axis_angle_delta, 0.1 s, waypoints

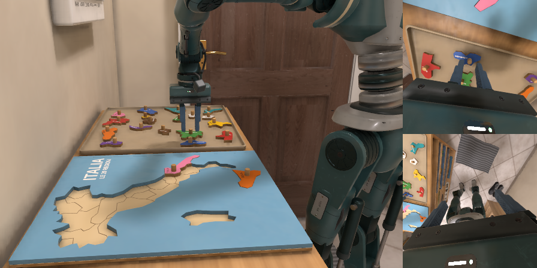R 332 -120 386, 0 0 -100, 0 -100 0, 110. L 292 417 62, 0 0 -100, 50 87 0, 27. Base. Camera -531 973 375, 77 -55 -32, -59 -81 0

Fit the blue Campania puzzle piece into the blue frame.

right position: 0.0 0.0 0.0
left position: 0.0 0.0 -0.6
base: 0.0 0.0 0.0
